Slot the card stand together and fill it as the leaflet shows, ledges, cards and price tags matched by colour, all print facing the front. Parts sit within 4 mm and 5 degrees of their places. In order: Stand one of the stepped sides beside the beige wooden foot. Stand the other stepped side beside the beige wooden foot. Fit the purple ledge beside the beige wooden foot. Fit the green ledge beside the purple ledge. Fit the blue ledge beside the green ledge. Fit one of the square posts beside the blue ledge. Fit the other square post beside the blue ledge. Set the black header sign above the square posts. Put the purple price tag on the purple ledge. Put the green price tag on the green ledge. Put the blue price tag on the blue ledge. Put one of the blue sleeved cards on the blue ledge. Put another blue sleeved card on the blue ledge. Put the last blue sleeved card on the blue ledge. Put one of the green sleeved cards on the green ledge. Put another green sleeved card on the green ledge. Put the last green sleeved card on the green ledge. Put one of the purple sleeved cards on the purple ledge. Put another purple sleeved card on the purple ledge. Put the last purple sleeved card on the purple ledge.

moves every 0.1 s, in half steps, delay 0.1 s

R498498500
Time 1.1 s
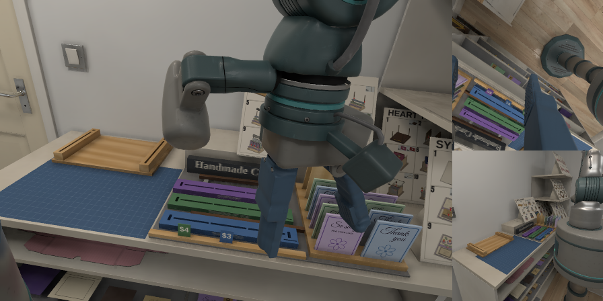C527 R519557301500600500403500476090e460417293

B500496500
B501485500
B502471500
B503459500
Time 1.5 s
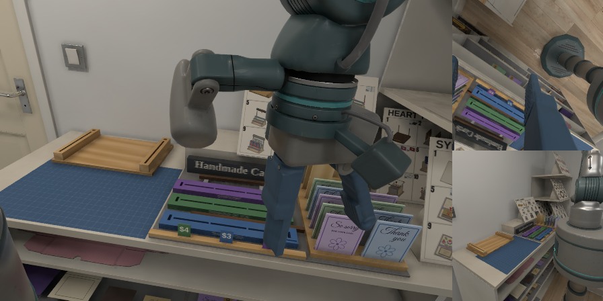C527 R522556302500600500403500476090e463417294

B503451501
B503448501
B503450500
B503457500
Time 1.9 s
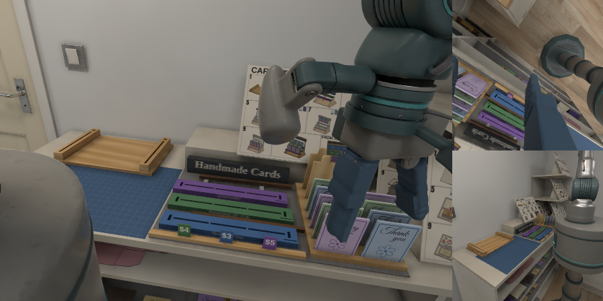C527 R544557309500600500403500476090e482417300

B502468500
B501483500
hold
hold
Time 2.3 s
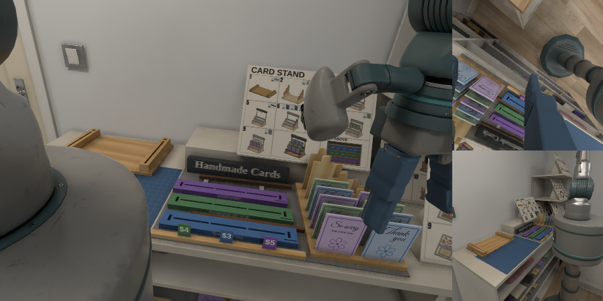C527 R554557313500600500403500476090e495417304

hold
hold
hold
hold
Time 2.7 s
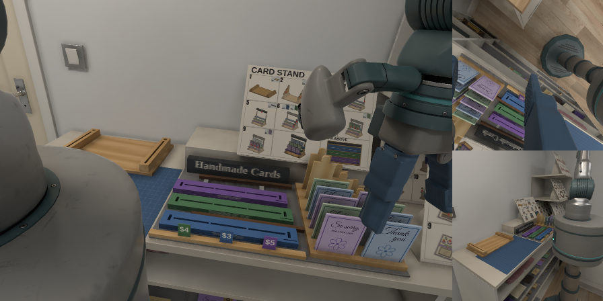C527 R554557312500600500403500476090e495417305

hold
R496498499
R498508500e504512501
R498524500e504528501
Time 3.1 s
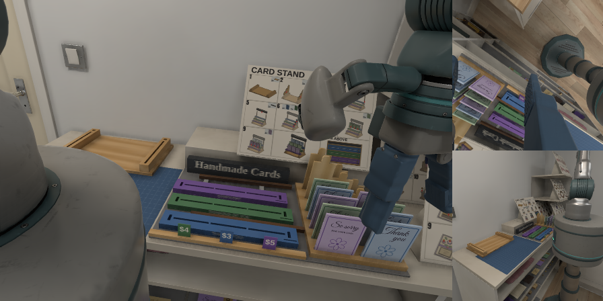C527 R554557312500600500403500476090e495417305

R498540500e506542501
R498548500e508548502
R498546500e506548501
R498542500e504546501
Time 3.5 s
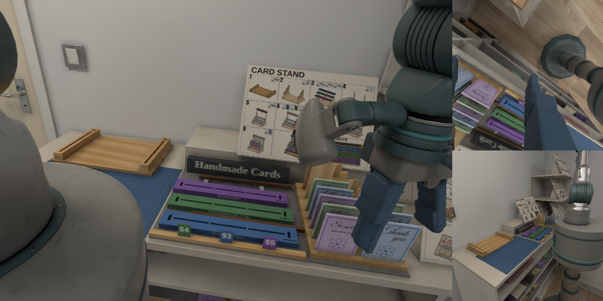C527 R554567312500600500403500476090e497425305

R499538498e502542500
R499528498e496538499
R498512500e494524499
hold
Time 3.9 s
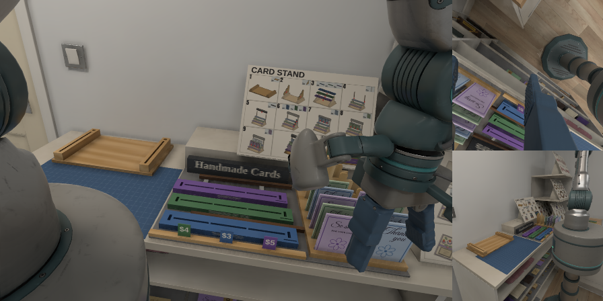C527 R554574312500600500403500476090e496434305

hold
hold
hold
E501500
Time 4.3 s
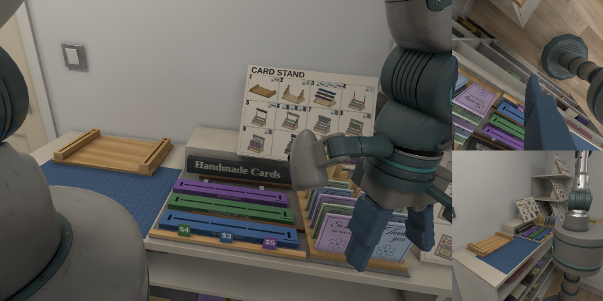C527 R554574312500600500403500476090e495435305

E516501
E544502
E578504
E607505
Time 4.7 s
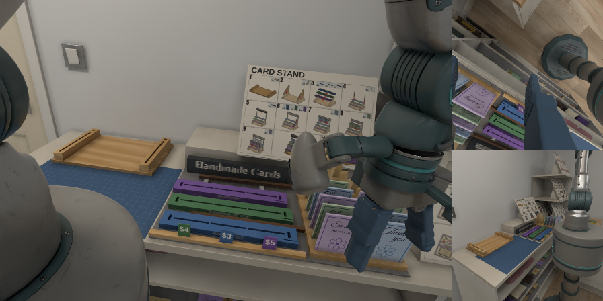C527 R554574312500600500403500476090e496435305

E624506
E625506
E609506
E579504
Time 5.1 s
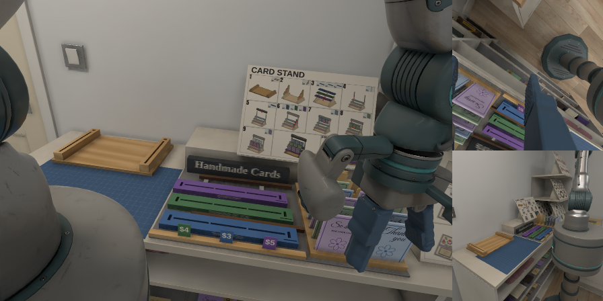C527 R554574312500600500403500476090e496435305

hold
hold
hold
hold
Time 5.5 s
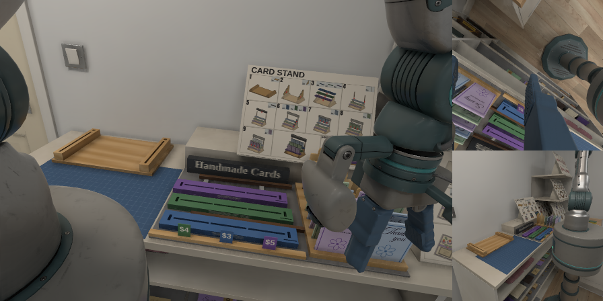C527 R554574312500600500403500476090e496435305

hold
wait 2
R502488507500498500460
R508478518500494500460
R516476543500488500460
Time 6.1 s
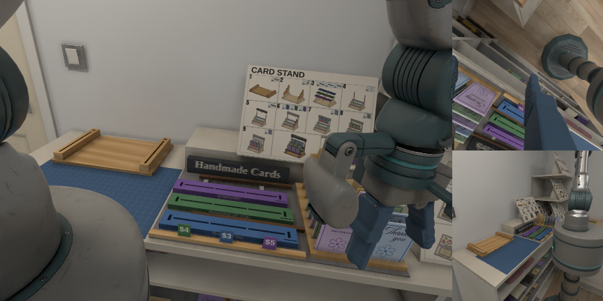C527 R554573313500600500403500476090e495435305

R525480571500482500460
R536486590500474500461
R540494596500468500500
R537498595501464498500
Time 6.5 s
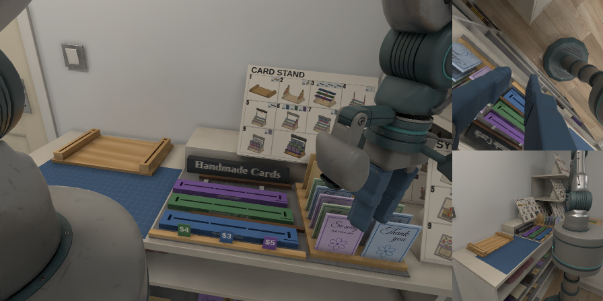C527 R561569330499600499408499460017e496436311

R536498592503464499500
R535498589503462499500
R536500586503462499500
R535500585501462498500
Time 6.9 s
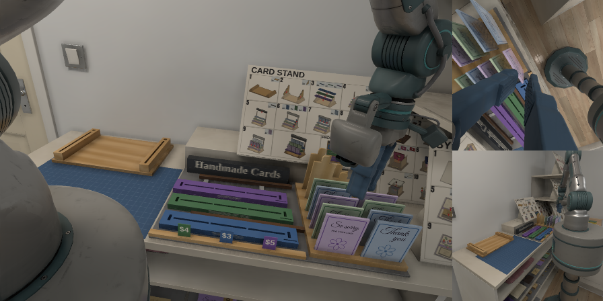C527 R569570350500600499423499436016e502442322

R536500583501464499500
R537498581501464499500
R537500581502462499500
R537502585502462499500
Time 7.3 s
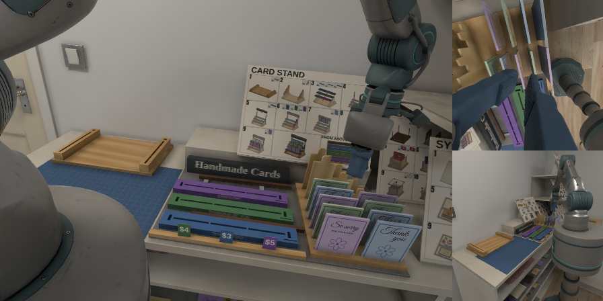C527 R577570366500600499441499419016e507451331

R537508587502464499500
R537514589502464499500
R537524589502466499500
R534536577502472499500
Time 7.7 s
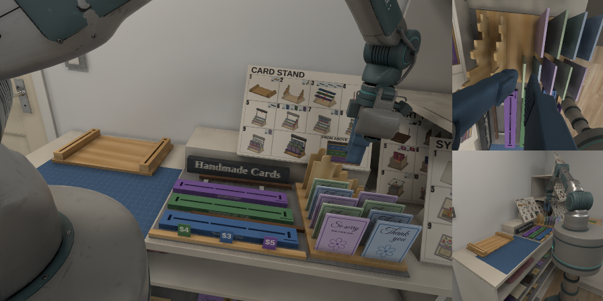C527 R586573389500600499470499405016e513465342

R528546561502478499500
R517548539503484497500
R508544519504488497500
R503530504
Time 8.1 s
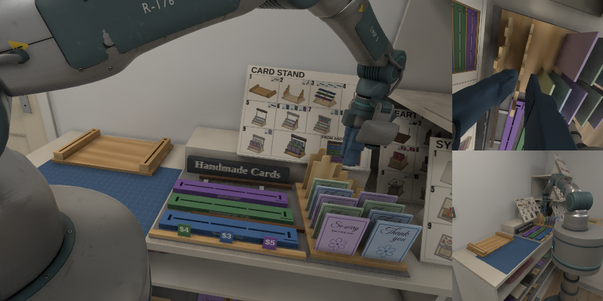C527 R592583401500600499485499401016e518482351

R500518498
R500508498
R498502498500500500500
hold
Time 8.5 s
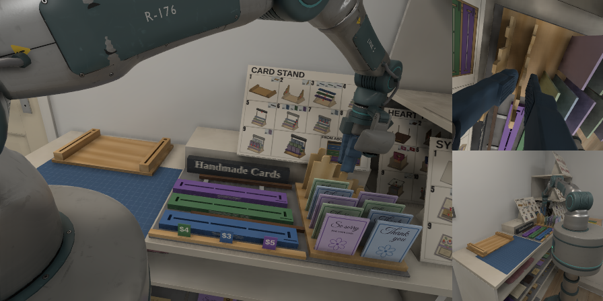C527 R592587402500600500487500401016e519486352

R497496496
hold
hold
R497496494
R497494492
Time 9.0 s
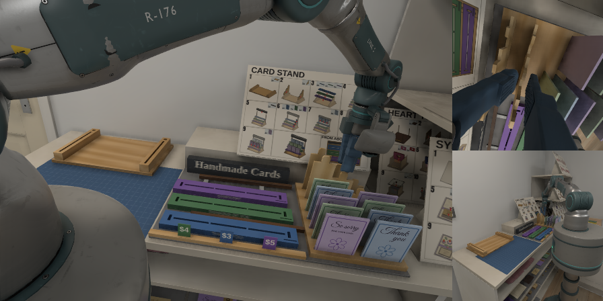C527 R592587402500600500487500401016e519486352

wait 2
R498496498
hold
R498498498
R500508498
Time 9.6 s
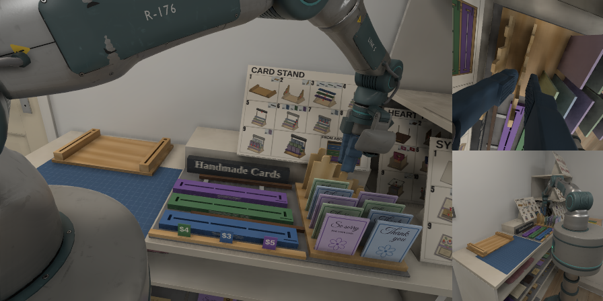C527 R592587401500600500487500401016e519486351

R500520500
R500532500
R500540500
R500542498
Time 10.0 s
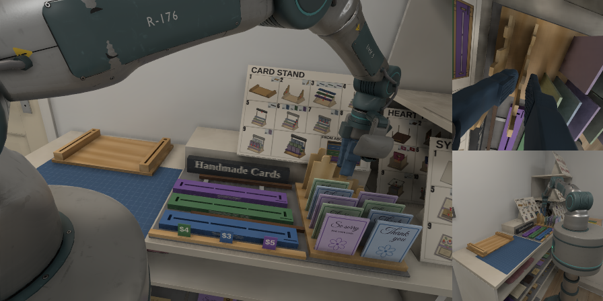C527 R592591402500600499487499401016e520489352

R498538498
R498528500
R498518502
R498506500
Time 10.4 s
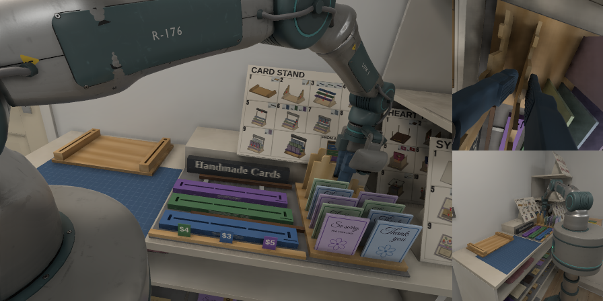C527 R593600402500600499487499401016e521495353

hold
hold
R497496496500500500484
hold
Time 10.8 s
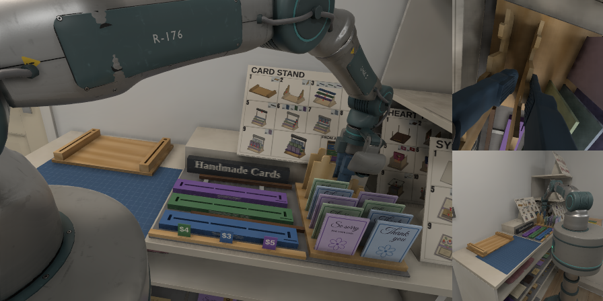C527 R593601402500600500487500401016e521496353

R498498498
hold
hold
R497496496
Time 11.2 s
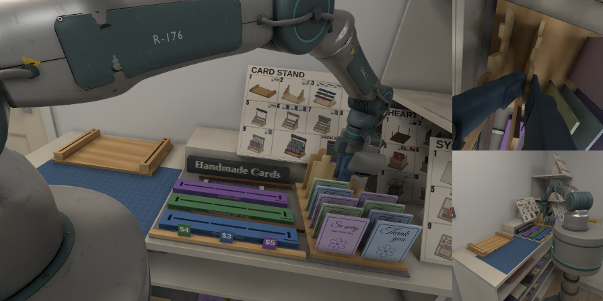C527 R593601403500600499487499401005e521496354

hold
hold
R498484496
R498472496
R497456496
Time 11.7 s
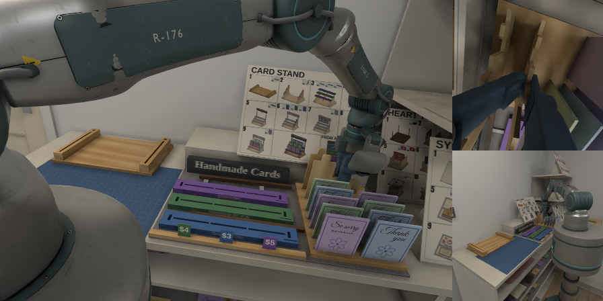C527 R593601403500600500487500401005e521496353

R494446497
R478448499
R456458502
R428470505
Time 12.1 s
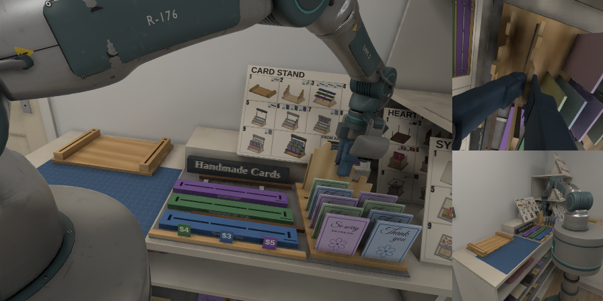C527 R590590403500600500487500401005e519488353

R404480507
R392486506
R390488509
R391494513
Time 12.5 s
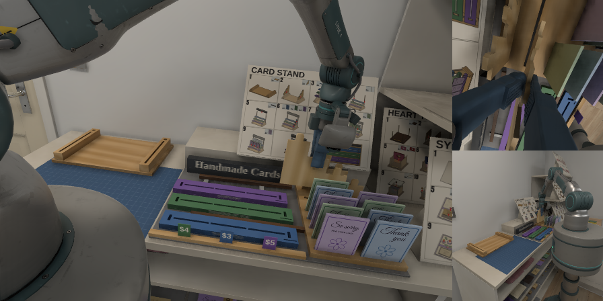C527 R569587405501600500487500401005e509471354

R393498516
R393498518
R391496518
R390498519
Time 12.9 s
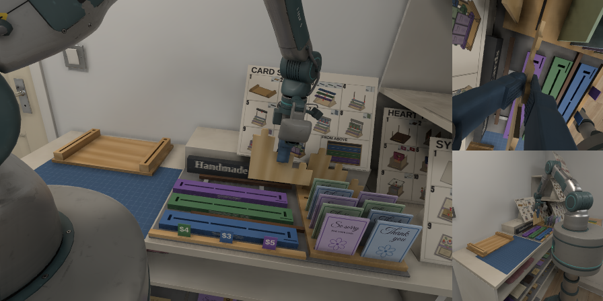C527 R546587409500600499487500401005e497460356

R390500521
R392498524
R395494526
R395494526500504502500
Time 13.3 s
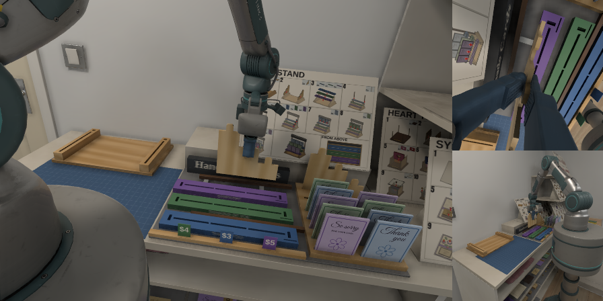C527 R522587415501600499487499401005e485454360

R395496526500512502500
R395496530502518500500
R396498533502522502500
R396498531500526502500
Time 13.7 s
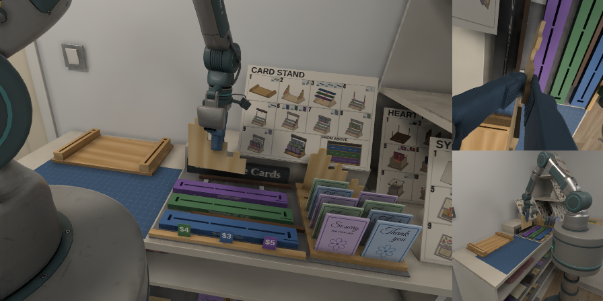C527 R499587421501600500477500403005e473450364

R396498530501530502500
R395496532501532502500
R395494533501532502500
R396492533501534502500
